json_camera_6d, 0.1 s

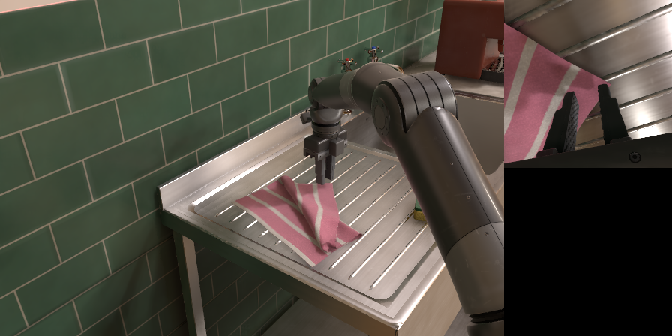R 185 23 1184, 6 88 47, 75 -35 56, 24. Camera 619, -5 -88 -47
{"arm": {"position": [0.185, 0.023, 1.184], "rotation": [-0.661, -0.321, 0.679, 0.749, -0.349, 0.564], "gripper": 0.024}}

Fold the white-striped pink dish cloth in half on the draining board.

{"arm": {"position": [0.186, 0.029, 1.187], "rotation": [-0.661, -0.321, 0.679, 0.749, -0.349, 0.564], "gripper": 0.024}}
